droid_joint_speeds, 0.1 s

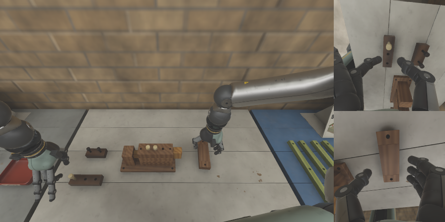R joints 104 49 -124 120 -65 -4 -98, 431 -254 82, 0 0 -100, -26 -97 0, 75, tips 0 -47 145, 23 45 147, 0 45 147, -23 46 147. L joints 119 66 -130 125 -73 2 -45, 409 345 142, 0 0 -100, 99 -17 0, 31, tips 0 26 145, 23 -101 131, 0 -23 146, -23 -101 131. Torso joints 757. Base. Camera 133 -12 684, 68 -12 -72, -17 -99 0

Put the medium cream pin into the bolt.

[0.00, 0.00, 0.00, 0.01, 0.00, 0.00, 0.01, 0.40, 0.000, 0.000, 0.000, 0.000, 0.000, 0.000, 0.000, 0.000, 0.000, 0.000, 0.000, 0.000, -0.33, -0.01, -0.06, -0.13, 0.25, -0.25, -0.12, 0.75, 0.000, 0.000, 0.000, 0.000, 0.000, 0.000, 0.000, 0.000, 0.000, 0.000, 0.000, 0.000, -0.001, 0.000, 0.000, 0.00]
